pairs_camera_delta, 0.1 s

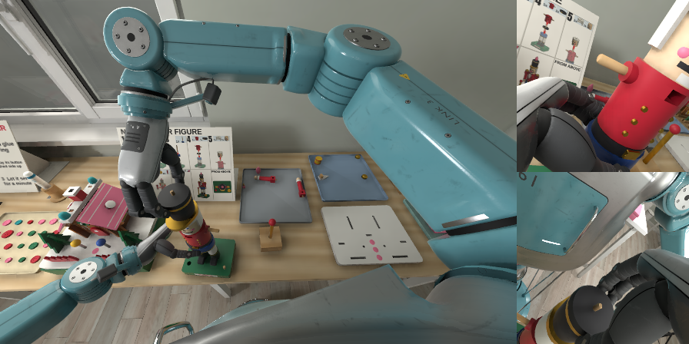R -159 43 310, 0 66 75, -22 73 -65, 44, tips 16 15 124, 24 77 126, 6 72 125. L -161 183 466, 94 23 24, -1 74 -67, 48, tips 14 -13 125, 24 -76 126, 6 -76 126. Base. Head -16 48. Camera 624, 0 -67 -74

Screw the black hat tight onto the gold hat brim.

R: position x=+1 y=-1 z=+0 rotation rx=+0.0 ry=+4.6 rz=+5.1 grip=-17 thumb thumb_x=+7 thumb_y=+23 thumb_z=-4 index index_x=-2 index_y=-15 index_z=-3 middle middle_x=+0 middle_y=-7 middle_z=-2 | L: position x=+0 y=+0 z=+0 rotation rx=+0.1 ry=-0.3 rz=-0.4 grip=-15 thumb thumb_x=+3 thumb_y=-25 thumb_z=-4 index index_x=-1 index_y=+12 index_z=-2 middle middle_x=+0 middle_y=+12 middle_z=-3 | base forward=+0 left=+0 turn_left=+0.0
